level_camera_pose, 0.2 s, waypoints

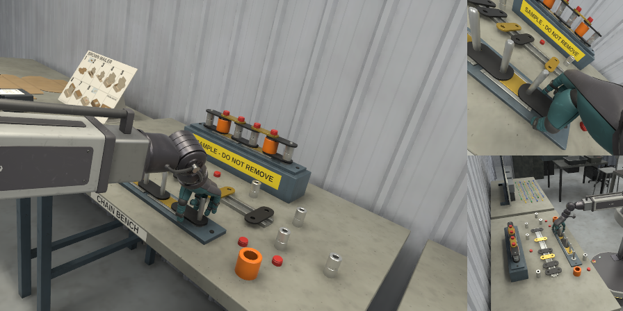R -17 432 714, -7 100 6, 51 -1 86, 28, tips 16 11 123, 21 79 124, 6 28 74, -13 82 120, -28 85 105. Base. Camera 1311, 7 35 94, 98 -21 0
R496608428493600506551499586028t500500500i500500500m500500500r500500500l500500500 B500500500

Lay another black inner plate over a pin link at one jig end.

R496604428493600507560499580027t500499500i501498500l500501500 B500501500
